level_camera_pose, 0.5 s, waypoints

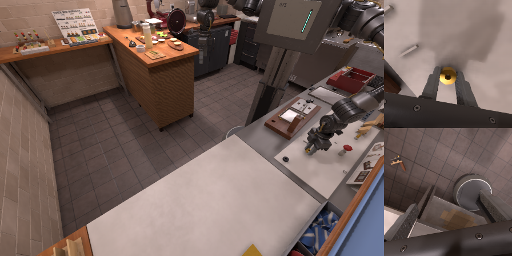R 71 395 1005, 0 100 0, 25 0 97, 110. L 631 692 520, 0 100 0, -9 0 -100, 27. Base. Camera 1580, 0 71 70, 100 0 0
R518599501500600500525500597110 L658673380500600500491500400027 B500500500

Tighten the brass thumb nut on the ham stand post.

L658675380500600500491500400000
